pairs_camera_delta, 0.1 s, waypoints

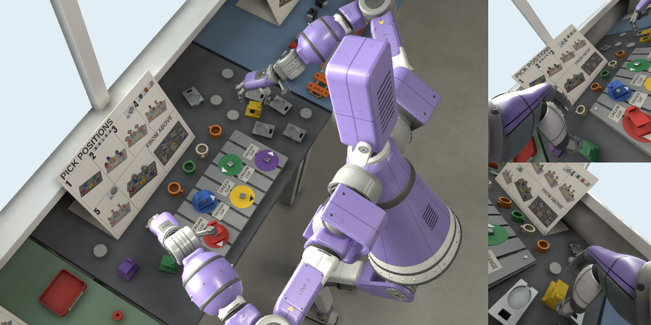R 34 -207 1842, -2 46 89, -98 -18 8, 61, tips 15 9 125, 24 85 126, 7 85 125, -10 40 66. L -195 198 1520, -2 46 89, 60 72 -35, 56, tips 15 -11 125, 24 -82 126, 6 -82 125, -10 -41 66. Base. Camera 1623, 2 -46 -89

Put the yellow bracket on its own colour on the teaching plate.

R: position x=-1 y=+0 z=-1 rotation rx=+0.1 ry=-0.1 rz=+0.1 grip=-1 thumb thumb_x=+0 thumb_y=+0 thumb_z=+0 index index_x=+0 index_y=-1 index_z=+0 middle middle_x=+0 middle_y=+0 middle_z=+0 ring ring_x=+0 ring_y=+0 ring_z=+1 | L: position x=-4 y=+7 z=-10 rotation rx=+0.4 ry=-5.1 rz=-9.4 grip=+1 thumb thumb_x=+0 thumb_y=+1 thumb_z=+0 index index_x=+0 index_y=-1 index_z=+0 ring ring_x=+0 ring_y=+0 ring_z=+0 | base forward=+0 left=+0 turn_left=+0.0
